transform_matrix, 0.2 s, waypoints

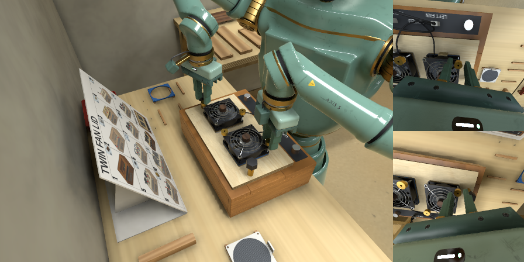R 441 -132 182, 0 0 -100, 4 -100 0, 24. L 432 101 168, 0 0 -100, 48 88 0, 28. Base. Camera 843 323 660, -44 -55 -71, -74 67 -6
right matrix: 0.999 0.037 0.001 0.441 0.037 -0.999 0.004 -0.132 0.001 -0.004 -1.000 0.182; gripper: 0.024
left matrix: -0.876 0.483 -0.002 0.432 0.483 0.876 -0.002 0.101 0.000 -0.003 -1.000 0.168; gripper: 0.028
base: 0.000 0.000 0.000

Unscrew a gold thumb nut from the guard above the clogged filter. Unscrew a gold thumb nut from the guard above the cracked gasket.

right matrix: 0.900 -0.437 0.002 0.440 -0.437 -0.900 0.003 -0.132 0.001 -0.004 -1.000 0.183
left matrix: -0.625 0.781 -0.003 0.431 0.781 0.625 -0.001 0.100 0.001 -0.003 -1.000 0.167
